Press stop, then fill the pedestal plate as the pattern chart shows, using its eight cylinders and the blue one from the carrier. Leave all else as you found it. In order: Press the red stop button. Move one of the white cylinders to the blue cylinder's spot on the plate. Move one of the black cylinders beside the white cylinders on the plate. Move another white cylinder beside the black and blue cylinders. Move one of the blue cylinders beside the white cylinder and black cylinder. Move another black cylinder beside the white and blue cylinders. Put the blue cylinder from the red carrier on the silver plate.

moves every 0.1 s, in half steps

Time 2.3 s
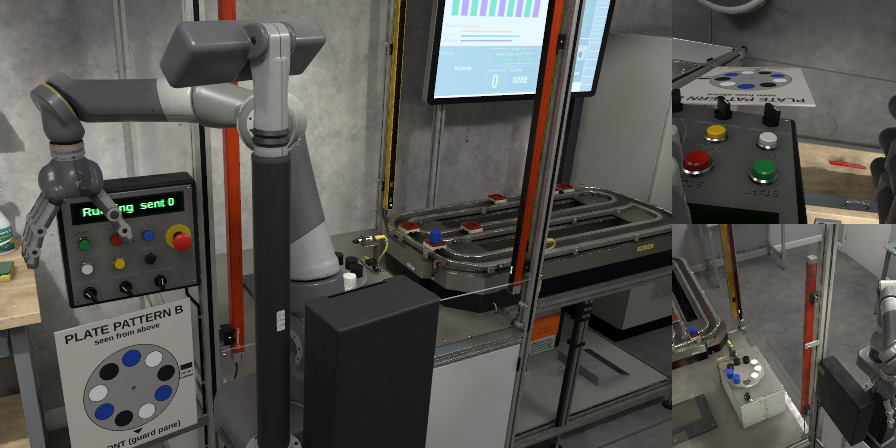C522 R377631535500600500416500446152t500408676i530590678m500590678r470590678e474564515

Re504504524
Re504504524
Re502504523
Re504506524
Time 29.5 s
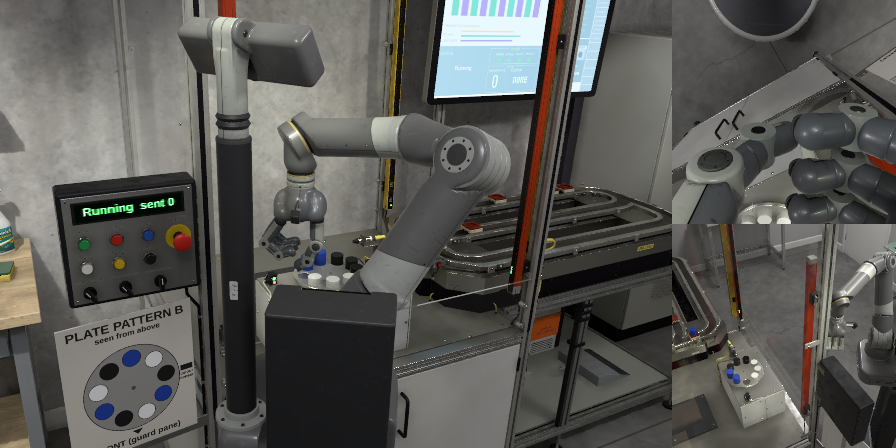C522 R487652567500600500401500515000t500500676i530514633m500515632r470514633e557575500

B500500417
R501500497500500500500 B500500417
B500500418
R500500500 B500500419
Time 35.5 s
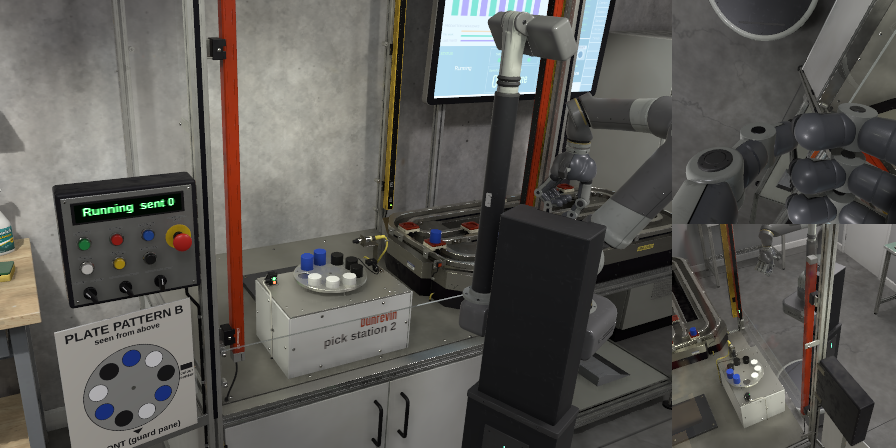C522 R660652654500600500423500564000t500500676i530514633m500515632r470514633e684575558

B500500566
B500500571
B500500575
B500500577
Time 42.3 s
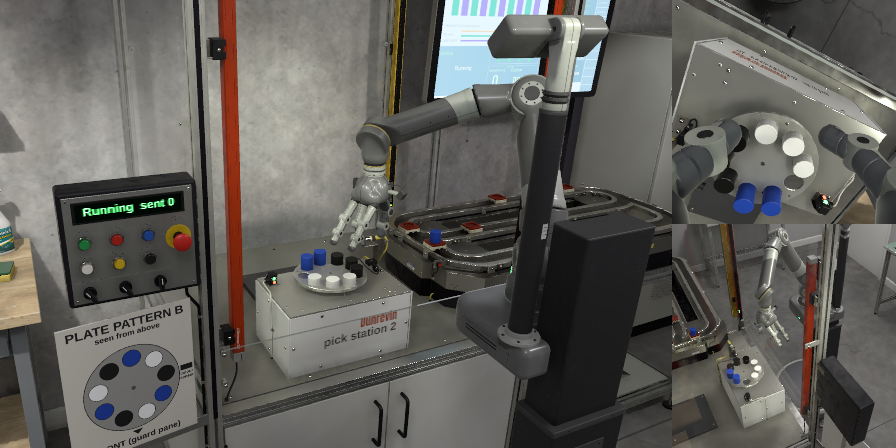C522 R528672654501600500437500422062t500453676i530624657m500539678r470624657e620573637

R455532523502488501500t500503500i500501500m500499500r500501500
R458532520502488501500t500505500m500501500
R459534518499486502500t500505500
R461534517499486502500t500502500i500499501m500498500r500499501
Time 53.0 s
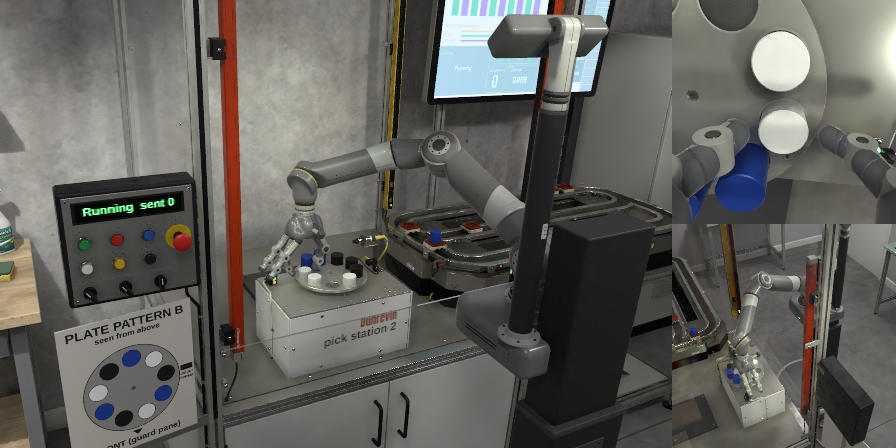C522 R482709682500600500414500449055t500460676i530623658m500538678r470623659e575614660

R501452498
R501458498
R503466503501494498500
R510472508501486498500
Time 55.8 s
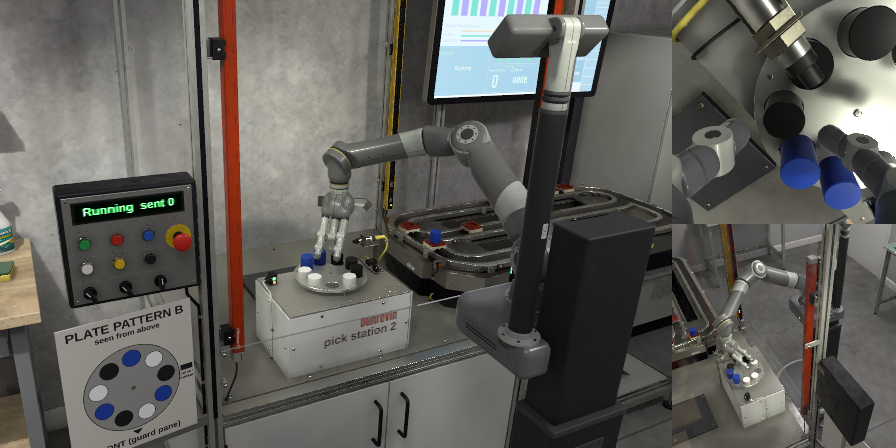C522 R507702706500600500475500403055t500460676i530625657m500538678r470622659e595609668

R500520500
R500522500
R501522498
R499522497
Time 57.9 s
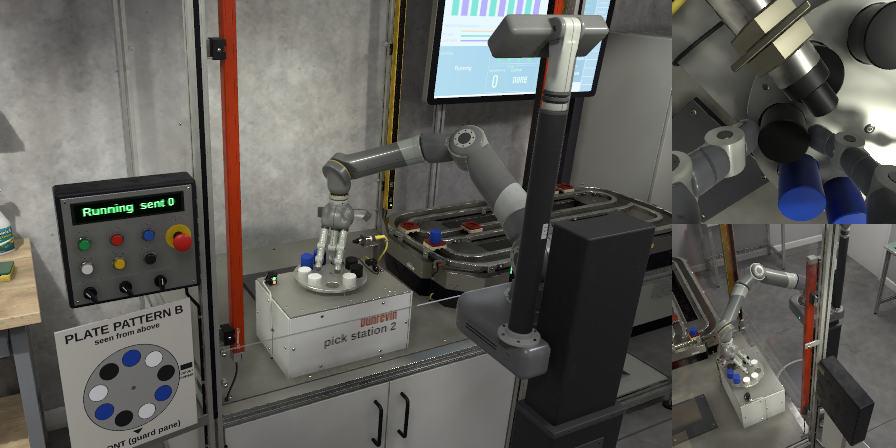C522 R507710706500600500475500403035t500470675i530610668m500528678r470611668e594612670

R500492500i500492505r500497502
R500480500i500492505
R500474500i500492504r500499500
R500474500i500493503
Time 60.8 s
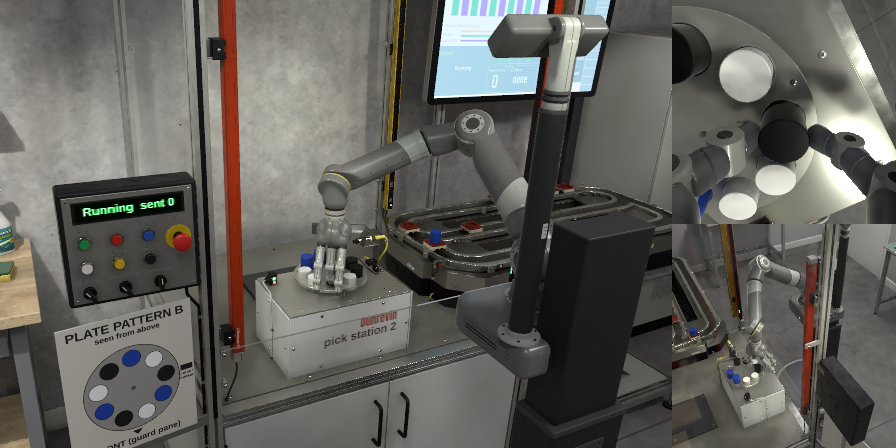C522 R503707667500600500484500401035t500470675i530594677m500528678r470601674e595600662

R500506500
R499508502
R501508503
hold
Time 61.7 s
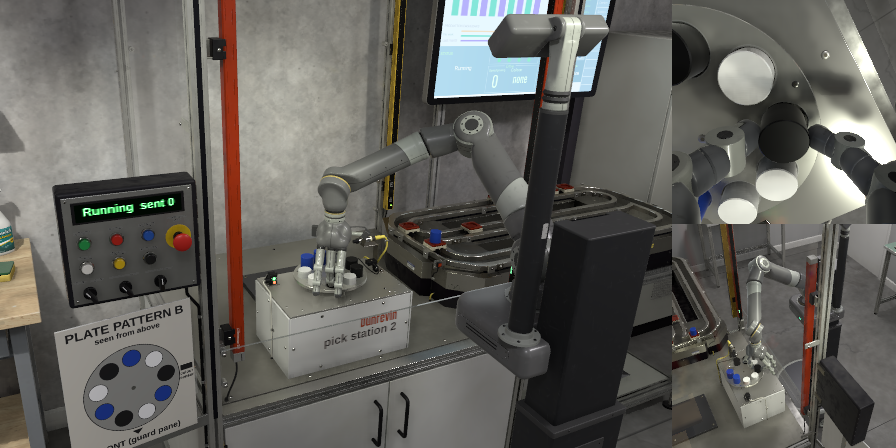C522 R503709667500600500483500401035t500470675i530594677m500528678r470601674e594601662

Rt500499500m500501500
Rt500498500m500502500
Rt500496500m500503500
Rt500495500m500504500
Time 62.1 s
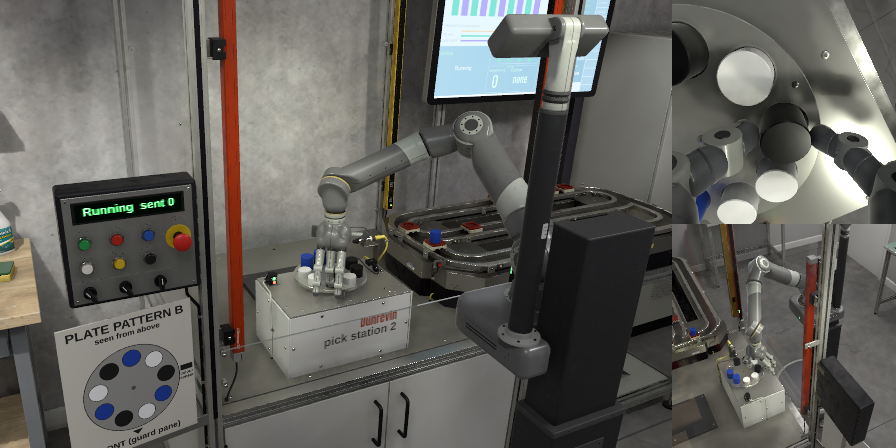C522 R503710667500600500484500401041t500467675i530594677m500531678r470601674e594601662

Rt500492501i500515492m500508500r500511493
Ri500517491r500514491
Ri500517490r500514491
Ri500516489r500512491
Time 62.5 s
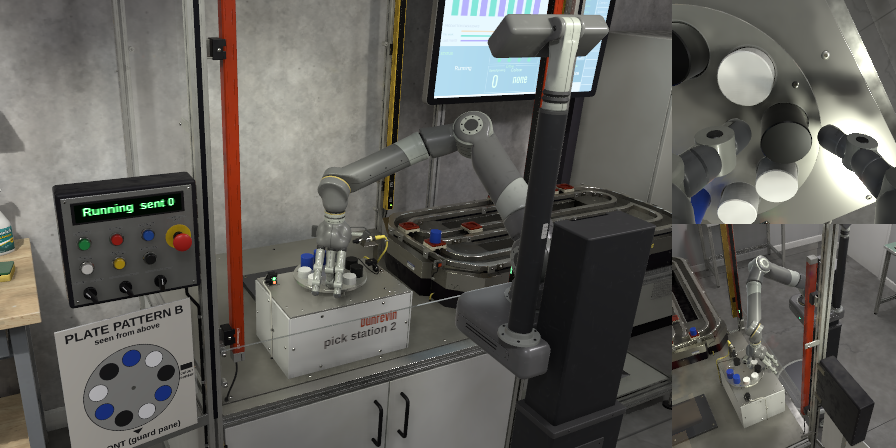C522 R503710667500600500484500401054t500461676i530611667m500538678r470615665e594601662

Rt500498500i500514490r500509492
Ri500510492r500507494
Ri500505495r500505495
hold
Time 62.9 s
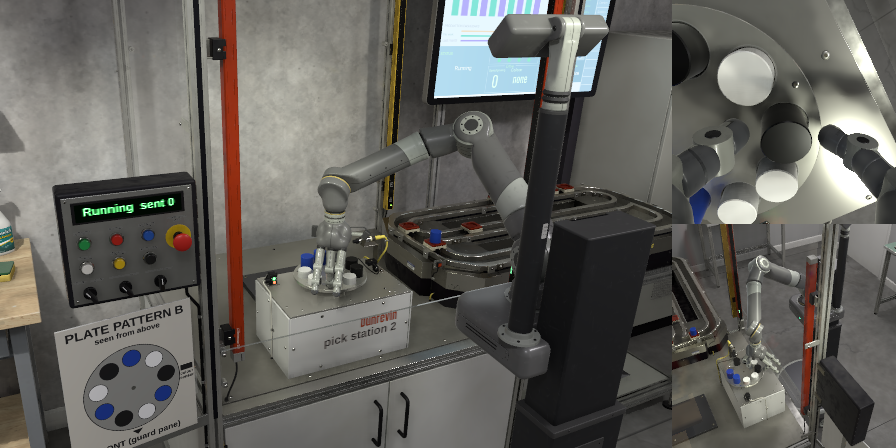C522 R503710667500600500484500401056t500459676i530623658m500539678r470623658e594601662

Rr500502498
Rt500505500m500496500
R501500498t500512500i500501500m500488500
Rt500512500m500488500
R501500498t500503499i500499501m500497499r500499501
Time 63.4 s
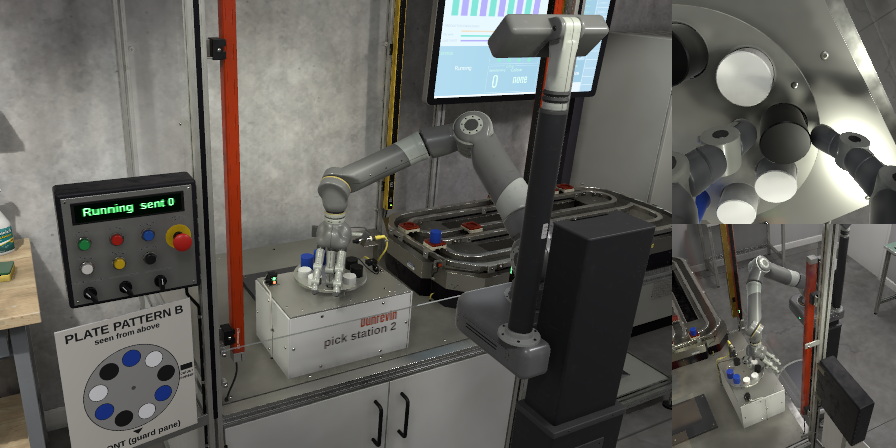C522 R503710667500600500484500401039t500468676i530626656m500530678r470625656e594601662

Rt500505499i500497503m500493498r500496504
Rt500508497i500493506m500487496r500493506
Rt500510497i500493506m500485496r500493506
Rt500510497i500492506r500492506
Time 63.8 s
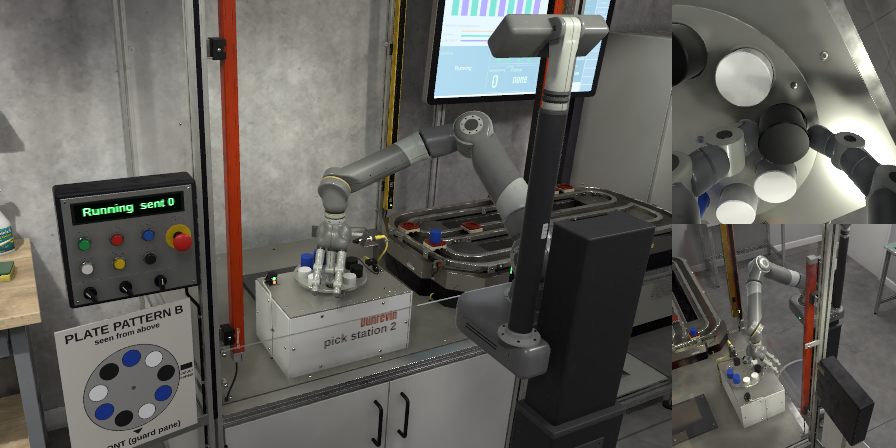C522 R503710667500600500484500401035t500469675i530619662m500528677r470619662e594601662

Ri500492506r500492506
R499500497i500492506r500492506
Ri500492505r500492505
R499500497i500492505r500492505
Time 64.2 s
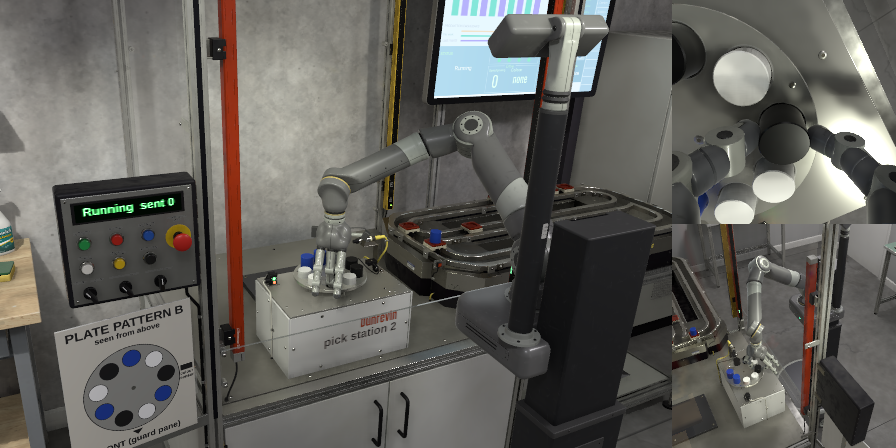C522 R503710666500600500484500401035t500470675i530610669m500528677r470610668e594601662

Rt500509498i500493504r500492505
R501500498i500492504r500492505
hold
Ri500494503r500496502
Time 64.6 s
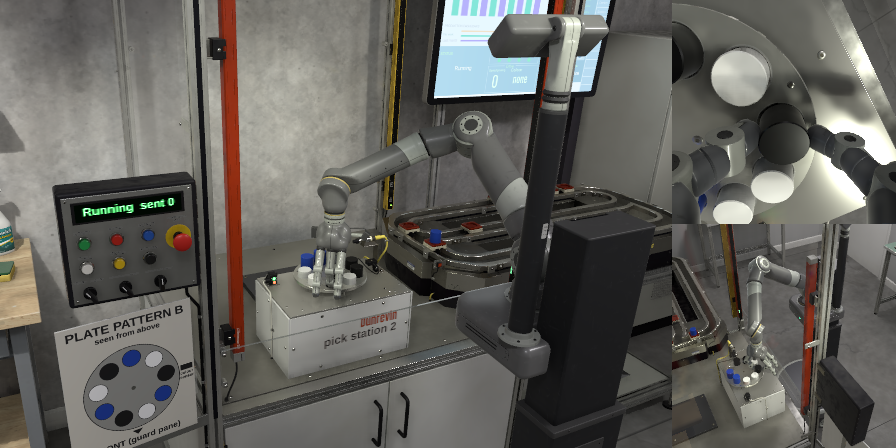C522 R503710666500600500484500401035t500469675i530600674m500528677r470601674e594601662

R500500500i500494503
Rt500507498i500496502m500490497
Rt500502499i500501499m500497499r500501500
Rt500499500i500504498m500501500
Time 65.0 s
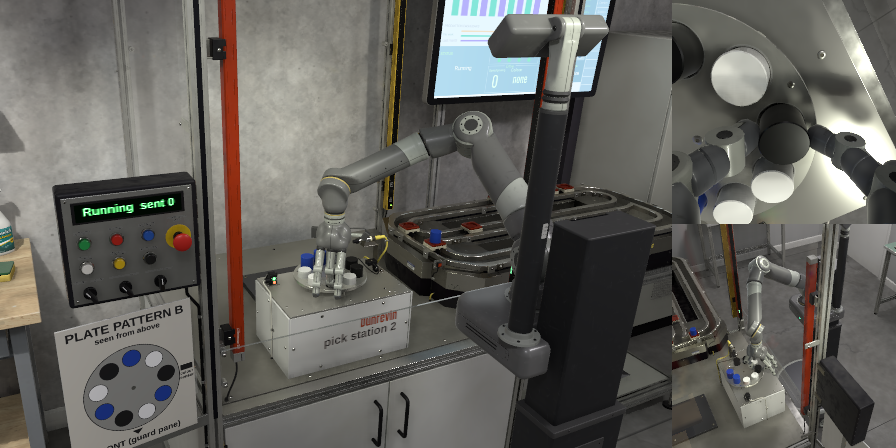C522 R503710666500600500484500401036t500469675i530597675m500528677r470600675e594601662

Rt500498500m500502500
Rt500497500m500503500
Rt500496500m500504500
Rt500492500i500512493m500508500r500511493
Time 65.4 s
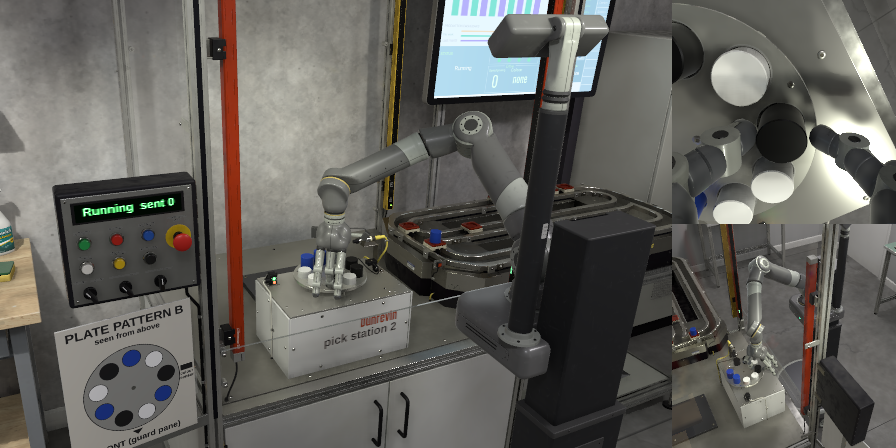C522 R503710666500600500484500401044t500465676i530600674m500532677r470600675e594601662

Rt500493500i500516490r500517489
Ri500518488r500515490
Ri500514490r500511492
Ri500510492r500508494
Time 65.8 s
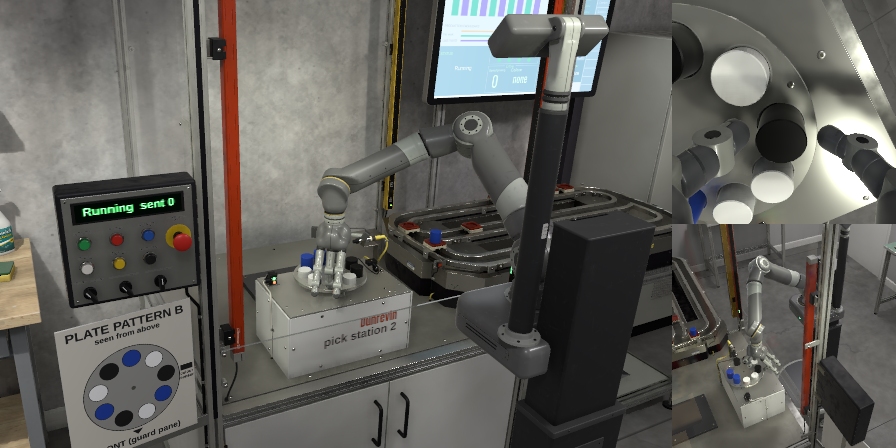C522 R503710666500600500484500401055t500460675i530621660m500538677r470618663e594601662

Rr500508493
hold
Ri500504496r500505496
Rm500501501r500505496
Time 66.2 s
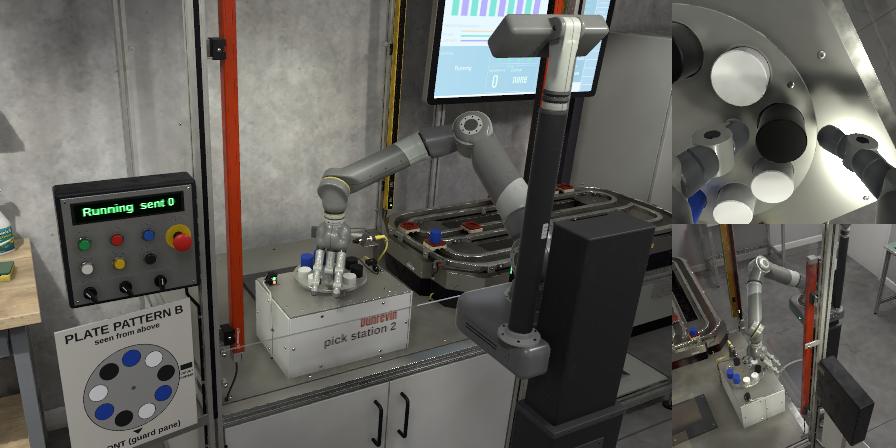C522 R503710666500600500484500401055t500459675i530621660m500538677r470623659e594601662

R500496500r500503497
R500478500
R500462500i500503497r500501499
R498458499i500505496r500503497
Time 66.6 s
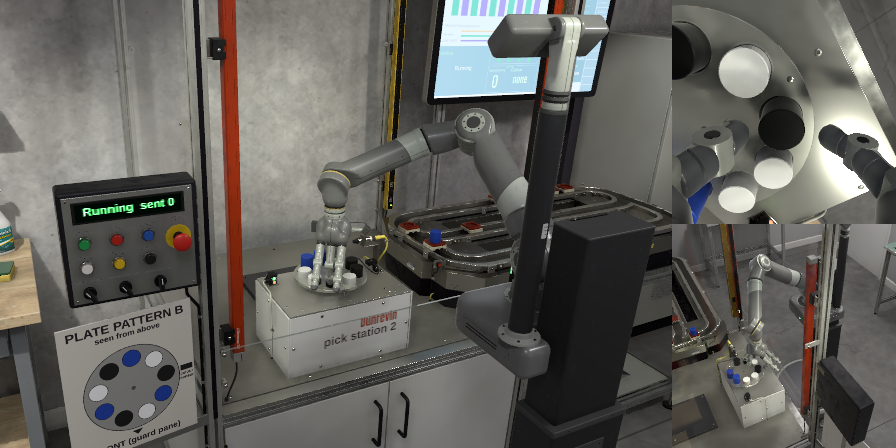C522 R503704666500600500484500401056t500459675i530621660m500539678r470622659e595599661

R497466501500502500500
R492480503500510500500i500503497
R485490505500520500500
R481496505498526499500
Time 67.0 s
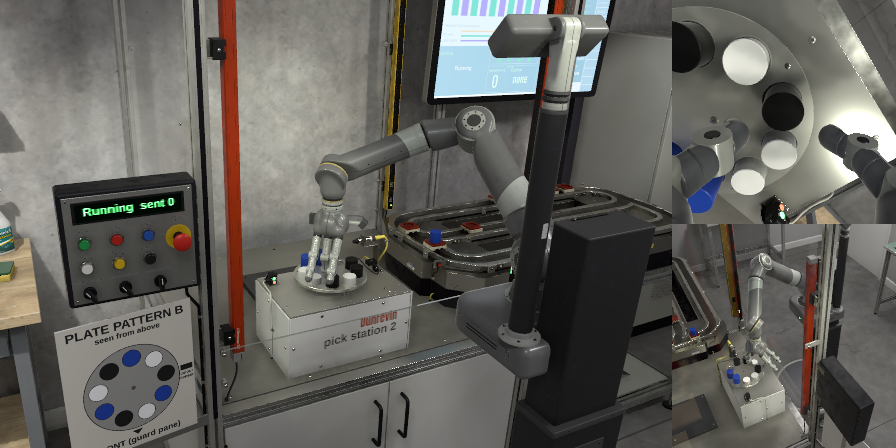C522 R501700667500600500473500404056t500459675i530625657m500539678r470622659e594597659

R476498508498530499500e478514500
R473498509500530500500e475516499
R472500511503530499500e474512496
R471498508502530501500
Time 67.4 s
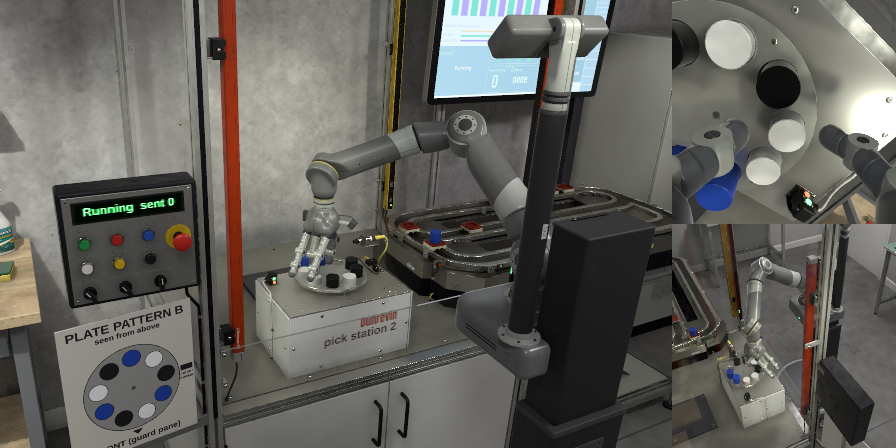C522 R495700669500600500451500413056t500459675i530625657m500539678r470622659e589600659

R474498507500530500500
R480502507500530500500
R483504504500530500500
R489506502500530500500
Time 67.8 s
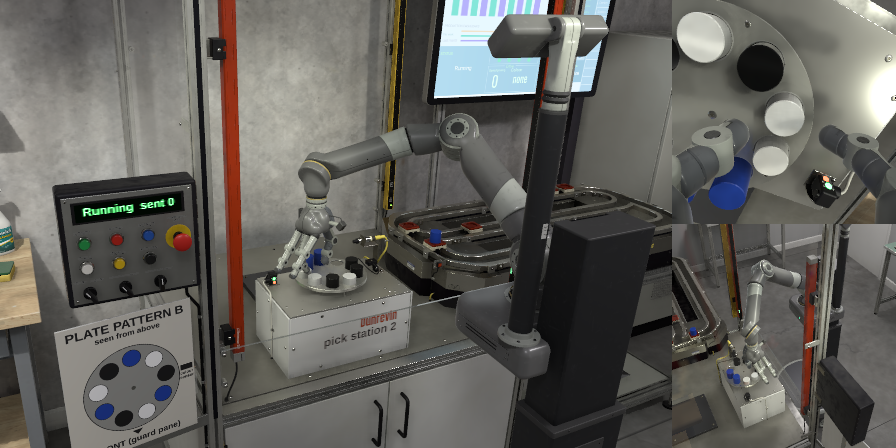C522 R490701670501600500432500427056t500459675i530625657m500539678r470622659e584602658

R495510502502528501500
R499514502501518503500
R502516501499508502500
R502510501
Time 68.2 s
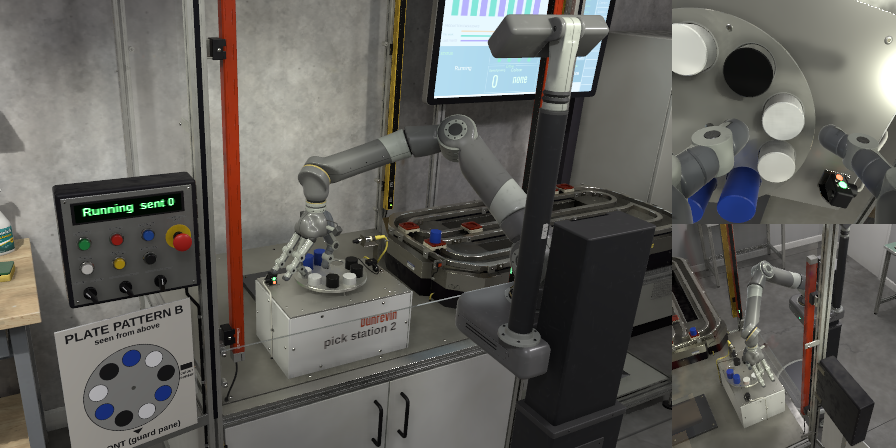C522 R490704670500600500424500435056t500459675i530625657m500539678r470622659e583603658

hold
hold
hold
R500504500
R500510500
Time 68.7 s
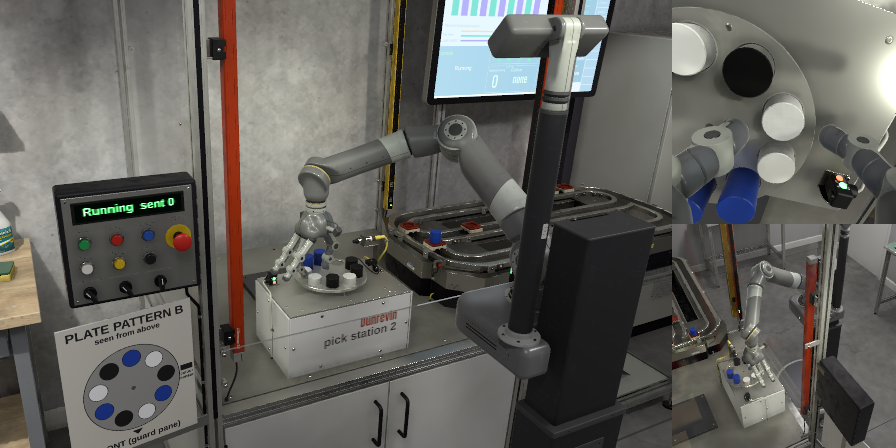C522 R490704670500600500424500435056t500459675i530625657m500539678r470622659e583603658

R500514500
R500516500
R500518500
R501520498
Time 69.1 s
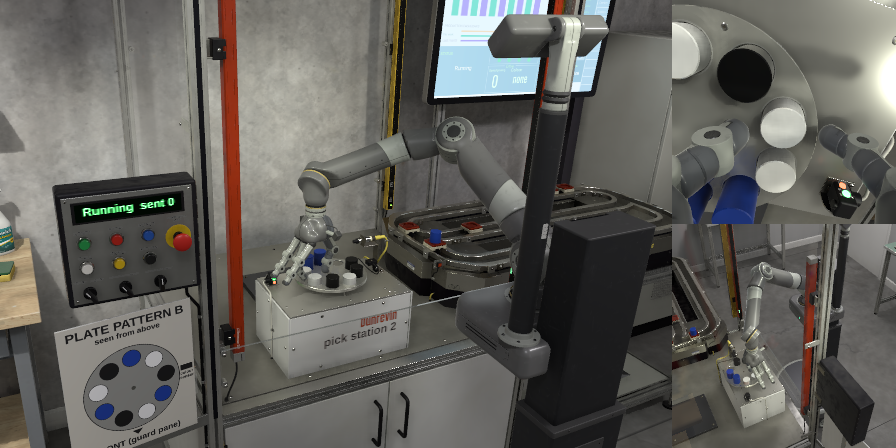C522 R490708671500600500424500435056t500459675i530625657m500539678r470622659e582605658

R503516499
R502510501
R502504501
hold
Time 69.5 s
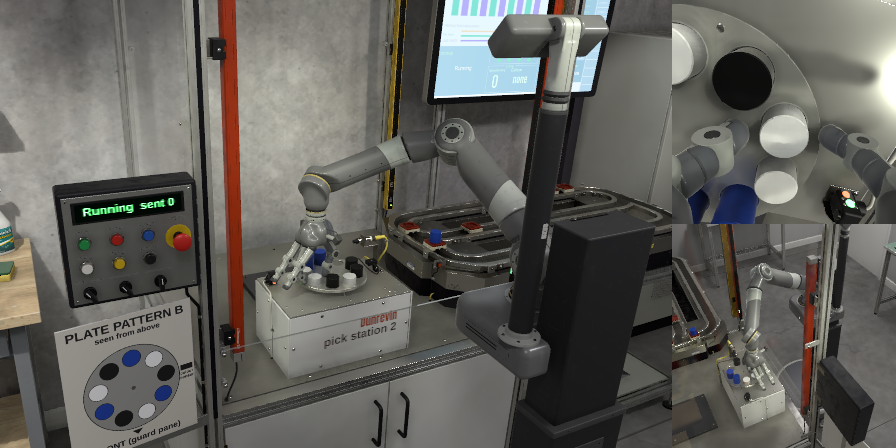C522 R490710670500600500424500435056t500459675i530625657m500539678r470622659e582606659

hold
Rt500504501m500495500r500503498
R500500500t500511501m500487500
Rt500512500
Rt500502499i500499501m500496499r500501499
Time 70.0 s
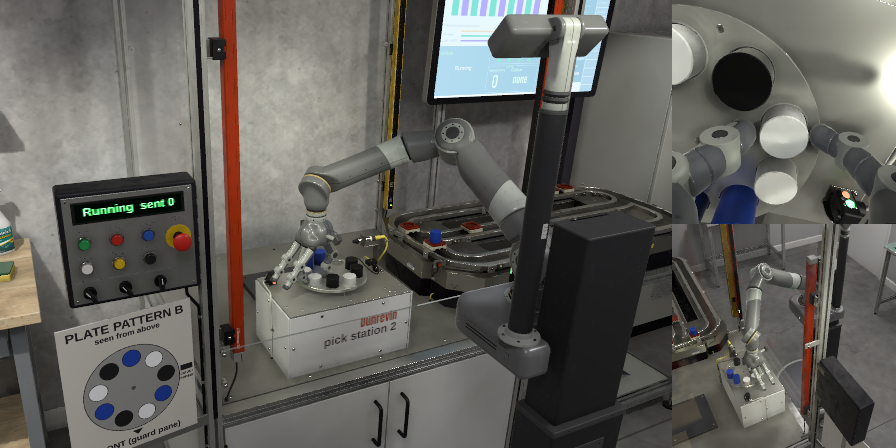C522 R490710670500600500424500435039t500467676i530625657m500529678r470624657e582605659

Rt500506499i500496503m500492498r500497503
Rt500509498i500493506m500487496r500493506
Rt500511498i500493506m500485496
Rt500510497i500492506r500492506
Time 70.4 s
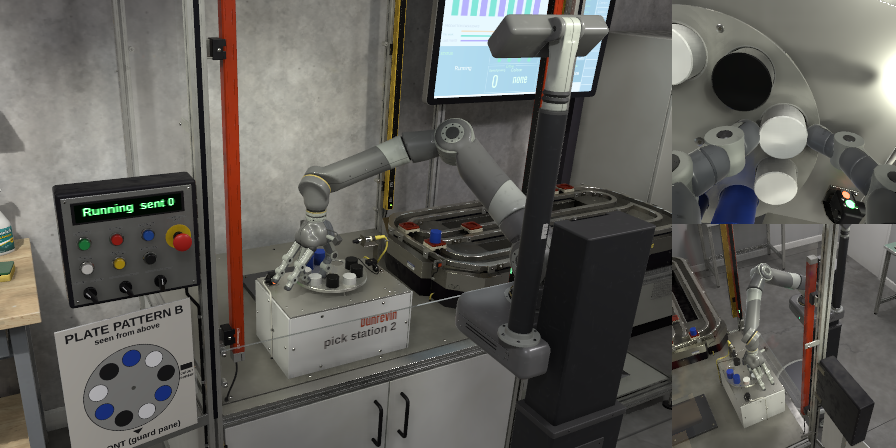C522 R490710670500600500424500435035t500469676i530619662m500527678r470619662e582605659

Rt500510497i500492506m500485495r500492506
Ri500492506r500492506
Ri500492505m500485496r500492505
R500496500i500492505r500492505
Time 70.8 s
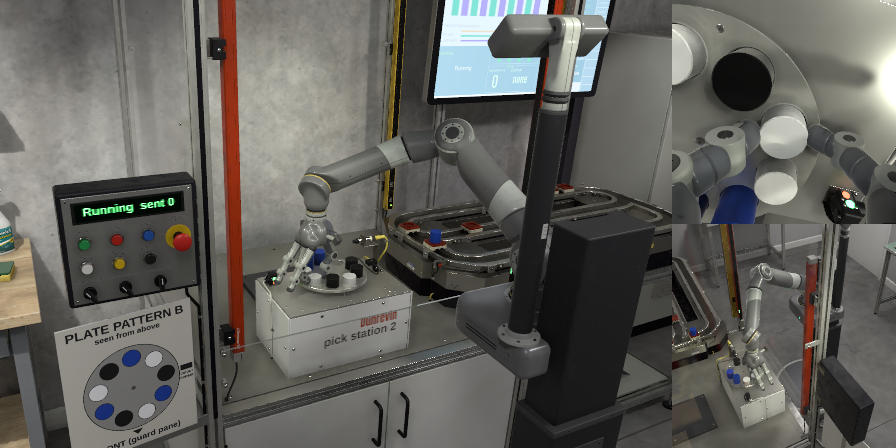C522 R490710670500600500424500435035t500470676i530610669m500527678r470610669e582605659

R500484500i500492505r500492505
R500472500i500492505r500492505e505492498
R502468501e507492498
R504472501500498500500
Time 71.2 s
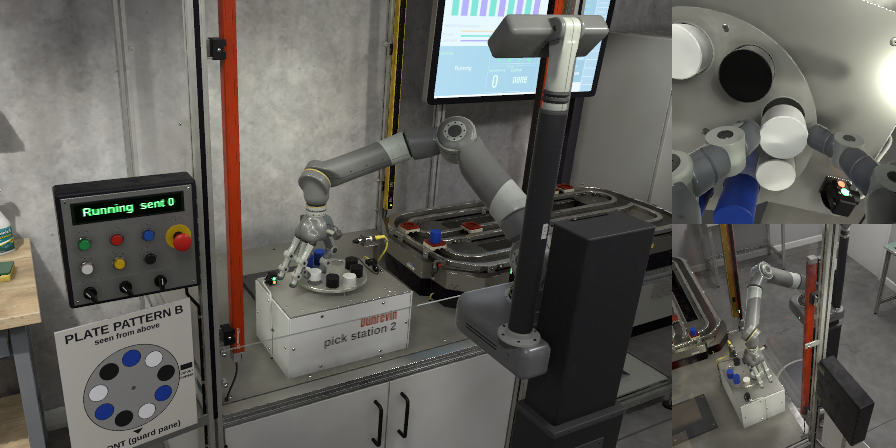C522 R490706670500600500424500435035t500470676i530601674m500527678r470601674e583604658

R505480508500484500500
R507484516500470500500
R511490528500464500500
R515496540501462498500
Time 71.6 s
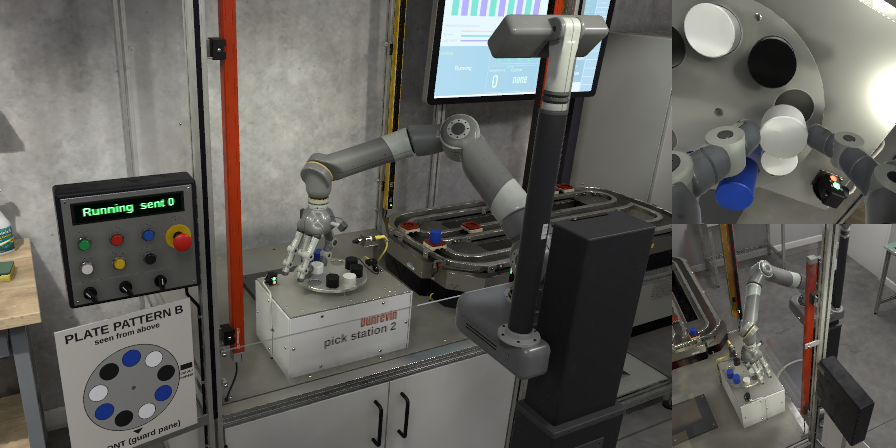C522 R491702673500600500435500424035t500470676i530599675m500527678r470599675e585603659

R521500551501464498500
R523500556500464500500
R526500561500464500500
R527500564500464500500
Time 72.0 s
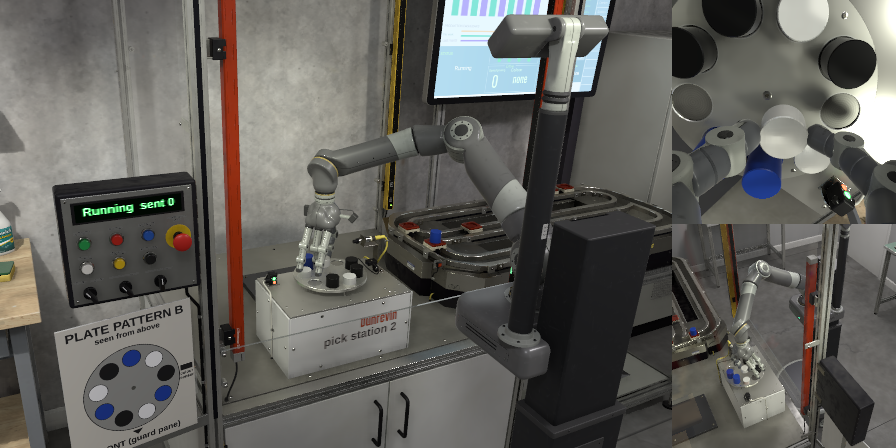C522 R497702686500600500462500407035t500470676i530599675m500527678r470599675e589605663

R529500565500470500500
R531500564500478500500e522516521
R531500557500488500500
R526500549
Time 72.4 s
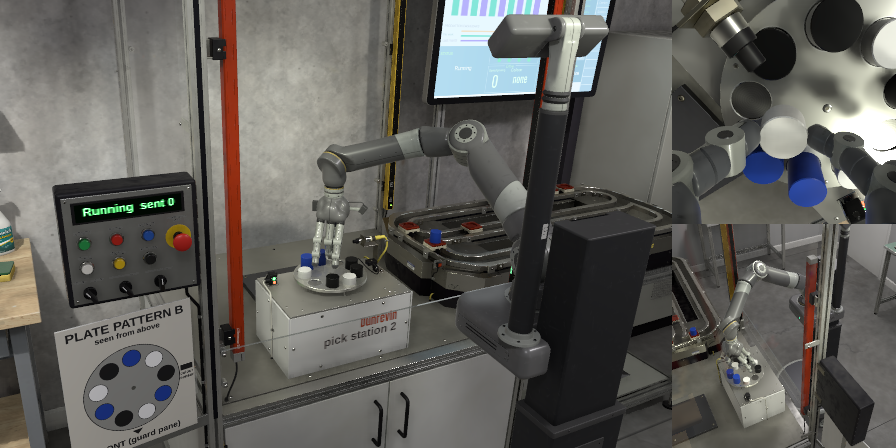C522 R503702700500600499480499402035t500470676i530599675m500527678r470599675e593608667

R520502538503500499500
R513506527
R508512514
R504516506
